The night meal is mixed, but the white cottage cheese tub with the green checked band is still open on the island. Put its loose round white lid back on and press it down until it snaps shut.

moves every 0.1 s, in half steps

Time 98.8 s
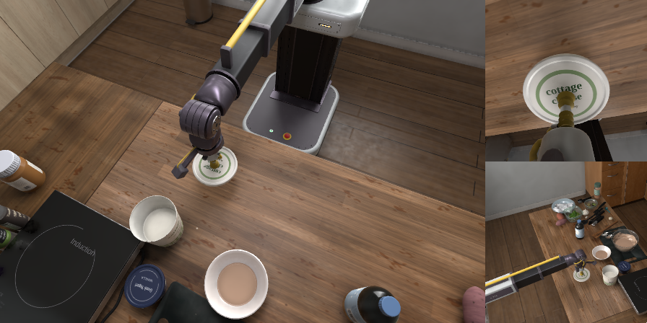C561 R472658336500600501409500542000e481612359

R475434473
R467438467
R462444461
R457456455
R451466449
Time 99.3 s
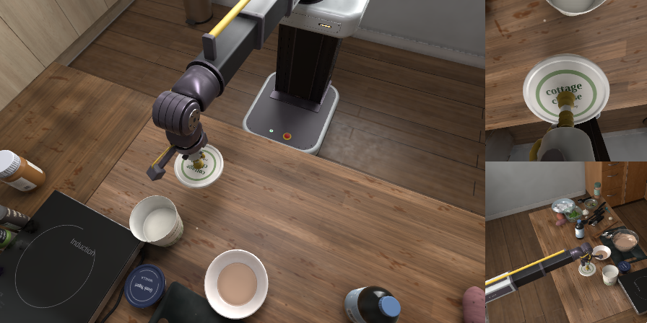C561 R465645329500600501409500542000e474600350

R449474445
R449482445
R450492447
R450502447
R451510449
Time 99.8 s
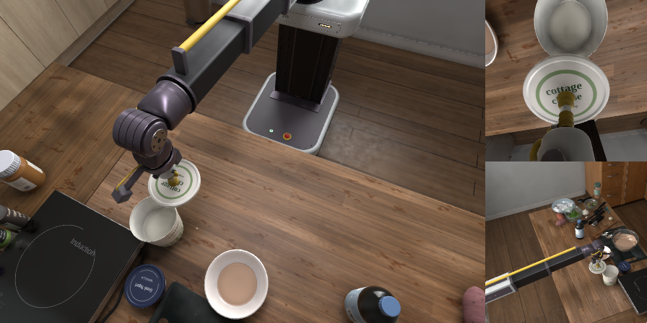C561 R453641316500600501409500542000e462597337

R455514451
R457518457
R463518463
R467518467
R472518472
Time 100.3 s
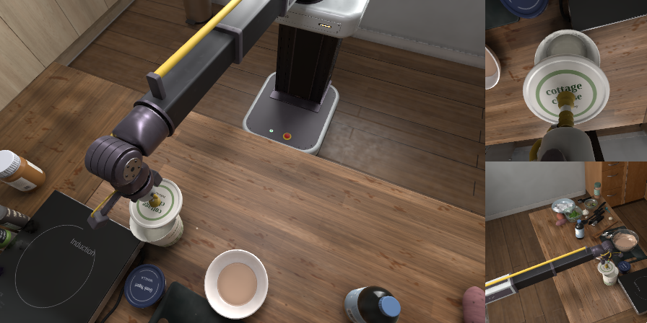C561 R442645305500600501409500542000e453600327

R477518478
R482514482
R489510488
R494506492
hold
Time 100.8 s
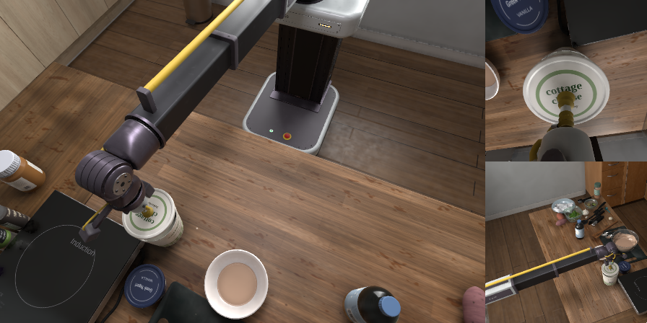C561 R438648301500600501409500542000e449603323

R499500498
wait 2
R500502500
R500506500
R499512498
R499514498
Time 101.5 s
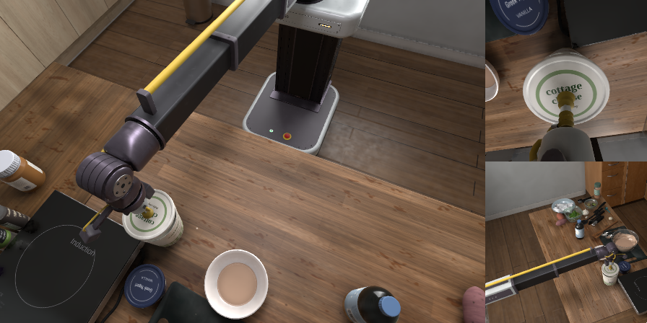C561 R438649301500600501409500542000e449604322

R502514499
R503512501
R502512499
R500512500
R500512500
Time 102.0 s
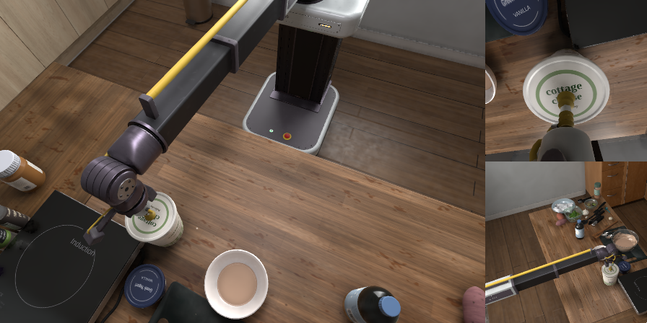C561 R438652300500600501409500542000e449606322

R498510501
R498508501
hold
R500504500
hold
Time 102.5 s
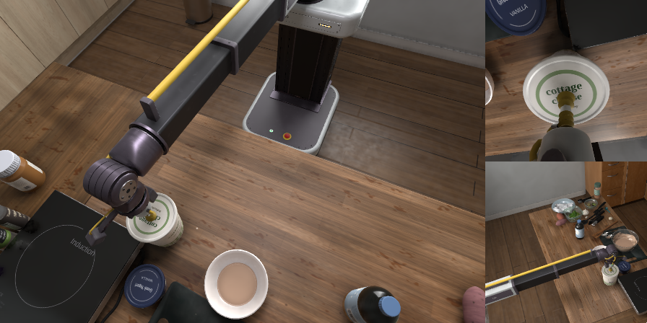C561 R438654301500600501409500542000e449608322

R500504500
R500504500
R500504500
R499504498
hold
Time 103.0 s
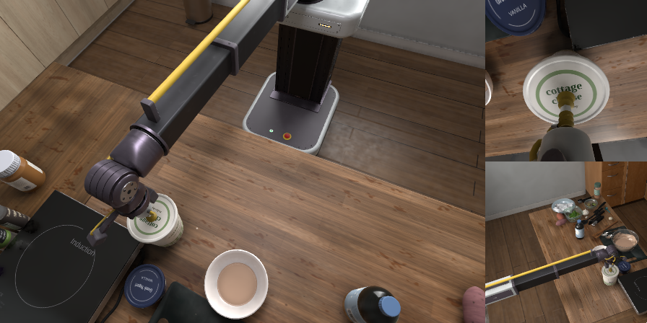C561 R438655300500600501409500542000e449609322

R500504500
R502504499
hold
R499502498
R499504498
R500506500
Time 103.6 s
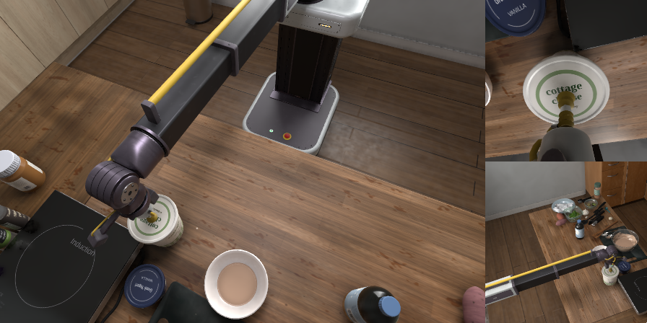C561 R438656300500600501409500542000e449610322

R500506500
R500508500
R500500500
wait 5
R500504500
R500510500
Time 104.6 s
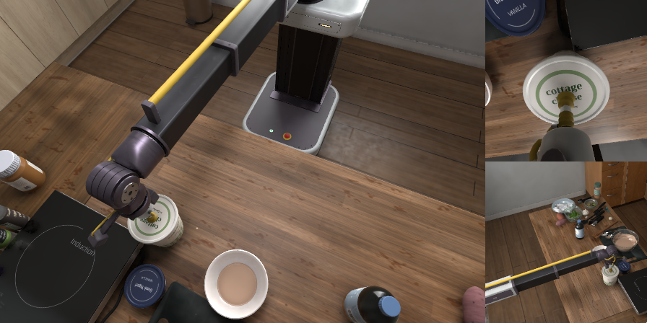C561 R438656300500600501409500542000e449610322

R500514500
R500520500
R500524500
R500524500
R499524498
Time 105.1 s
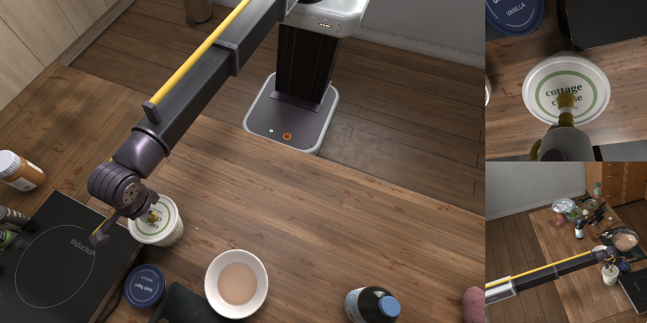C561 R438657300500600500409500542000e449611322

R499524498
R499526498
R500526500
R500526500
R500526500
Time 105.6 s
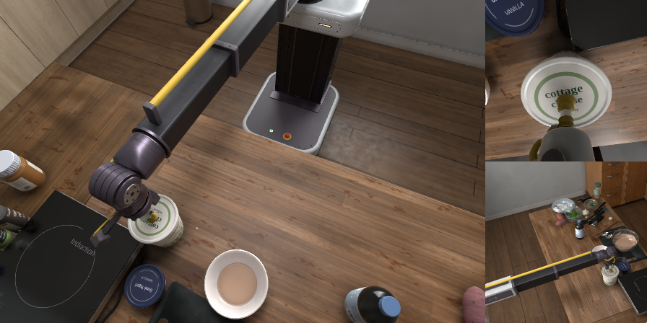C561 R438658300500600500409500542000e449612322

R499528498
hold
R499528498
hold
R500528500
R500530500
hold
hold
R499532498
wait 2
R499528498
R499524498
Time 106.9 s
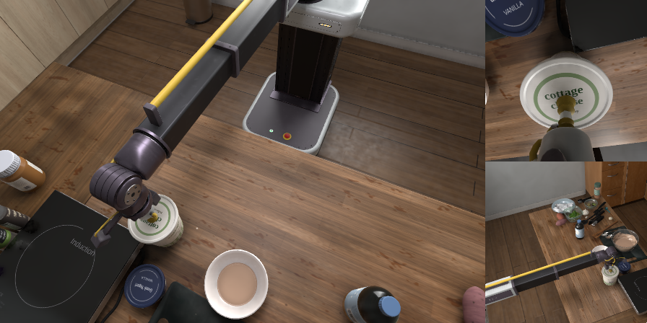C561 R438658300500600500409500542000e449613322

R499518498
R499514498
R499510498
R501506497
R502502499
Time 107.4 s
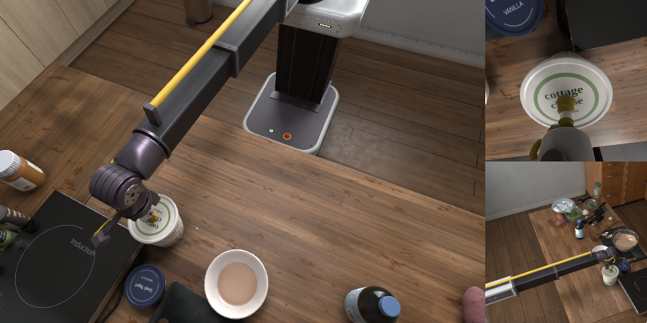C561 R438658300500600501409500542000e449612322

R500500500
R500496500
R499494498
hold
R500494500
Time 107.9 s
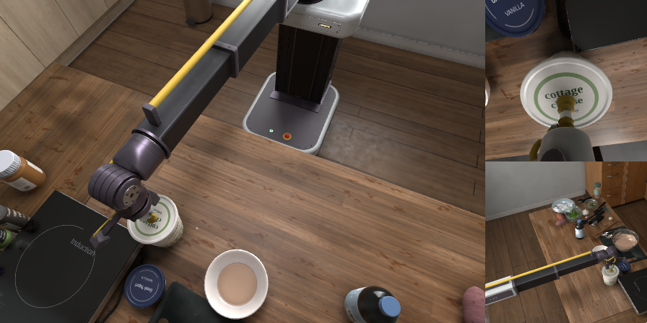C561 R438658300500600501409500542000e449611322

hold
hold
R500496500
hold
hold
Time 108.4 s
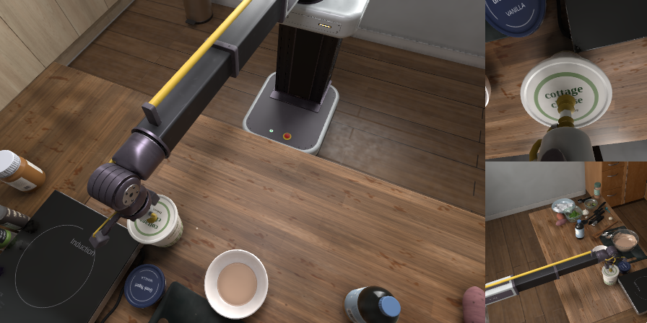C561 R438657300500600501409500542000e449611322

hold
R500500500
R501502502
R501504502
R501504502
R500504500
hold
hold
R500504500500500500530
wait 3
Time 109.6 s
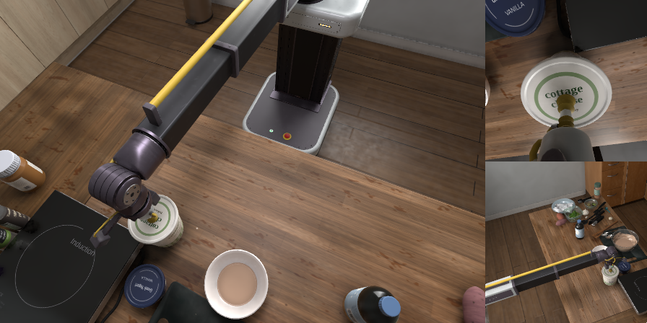C561 R438658300500600501409500542000e449611322

hold
hold
hold
hold
hold
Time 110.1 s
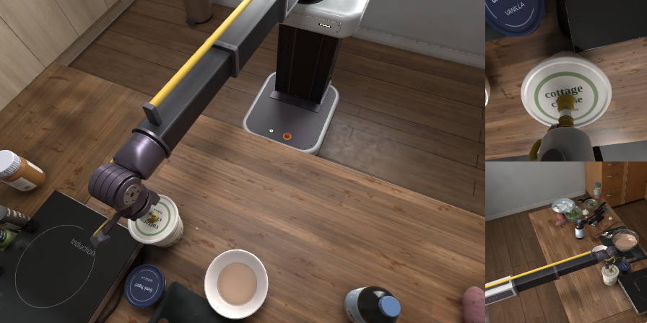C561 R438657300500600501409500542040e449611322

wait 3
R500502500
R500498500
R500488500
R501480502
R502470504
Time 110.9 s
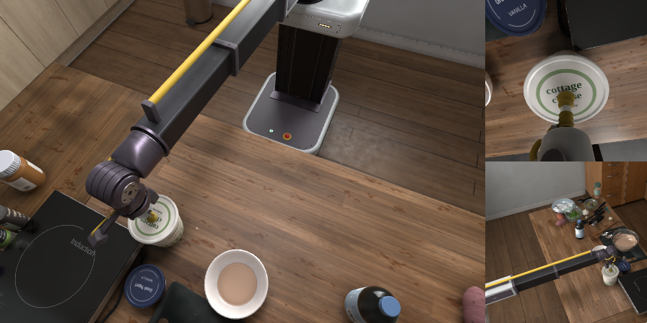C561 R438655300500600501409500542040e449609322

R503462505
R505456506
R507452510
R510450515
R512450523
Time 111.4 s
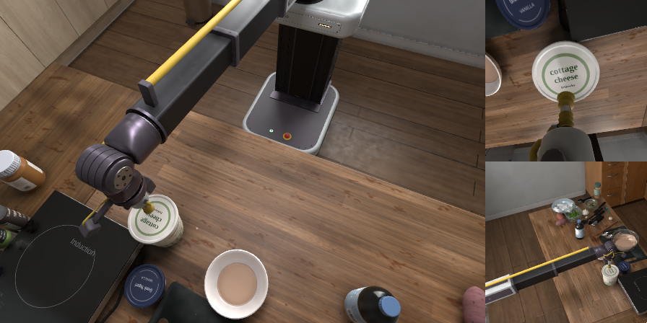C561 R440644303500600501409500542040e451600324

R516452530
R518454536
R520456539
R523458544
R524464546
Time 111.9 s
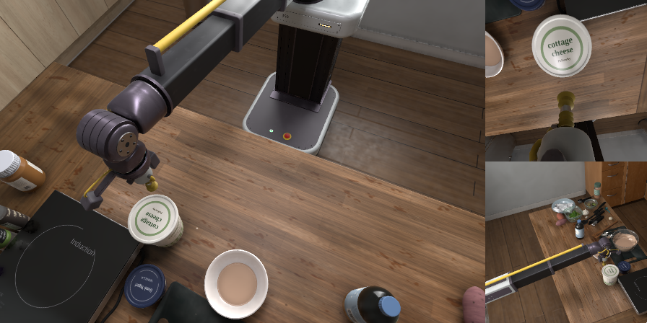C561 R445633312500600501409500542040e455591332

R524468546
R521472545
R521478545
R518482540
R518484536
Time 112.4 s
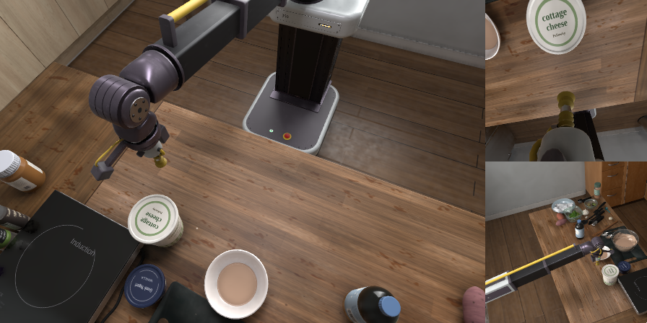C561 R450628322500600501409500542040e460585343

R514488531
R511490526
R507494519
R505496511
hold
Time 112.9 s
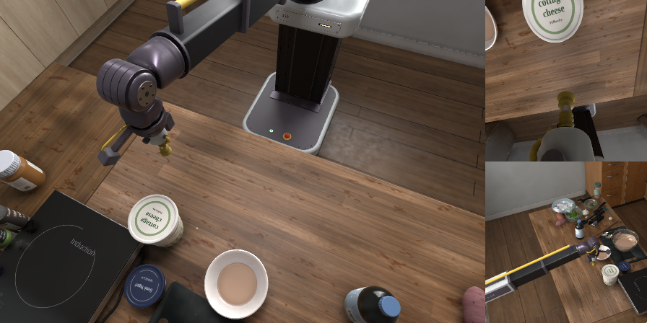C561 R452626327500600501409500542040e462583348

hold
R500500500
hold
hold
hold
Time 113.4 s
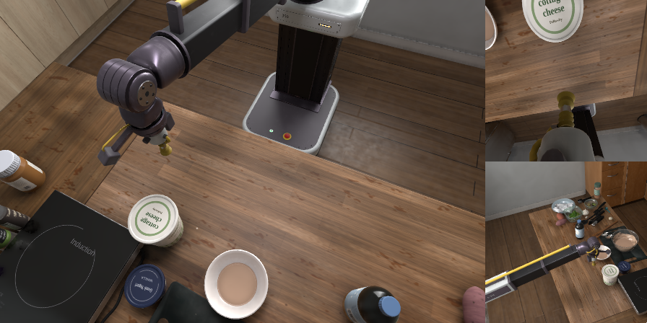C561 R452626327500600501409500542040e463583349

hold
hold
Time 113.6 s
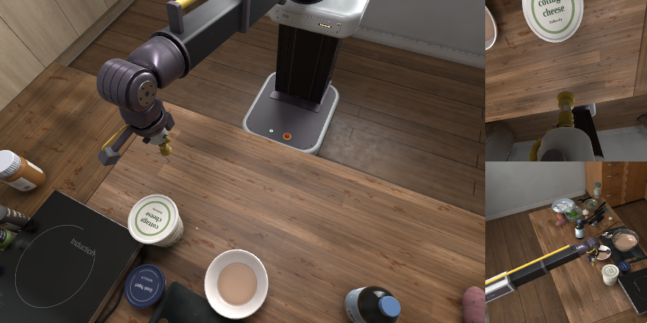C561 R452626327500600501409500542040e462583349

hold
hold
hold
hold
hold
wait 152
done
